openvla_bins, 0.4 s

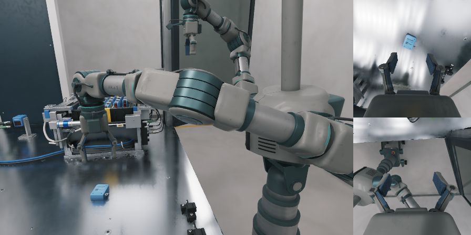R 61 -282 901, 1 96 28, -15 -27 95, 96. L -234 116 605, 1 96 28, 94 -11 33, 70. Base. Camera 413, -1 -96 -28

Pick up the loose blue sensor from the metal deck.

128 128 128 128 128 128 255 122 164 137 127 174 142 186 128 128 128
